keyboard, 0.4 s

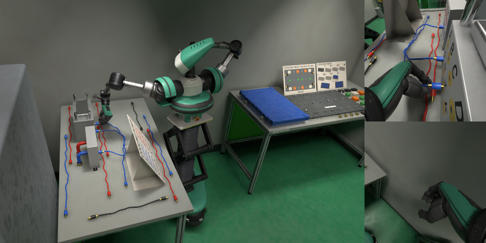R 62 889 2135, 0 100 0, -55 0 83, 28, tips 15 25 124, 21 68 125, 4 68 126, -12 69 122, -28 71 109. L -516 1187 1665, -42 87 -26, -72 -15 67, 5, tips 14 -30 126, 24 -48 125, 7 -52 127, -10 -40 60, -21 -39 54. Base. Camera 2093, 4 56 83, 100 -8 0

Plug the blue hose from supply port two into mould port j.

R> x1 L> a13 s4 x5 thumb 0 -2 -2 index -1 2 -1 middle 0 1 -1 ring -1 -1 -2 little 0 -1 -1
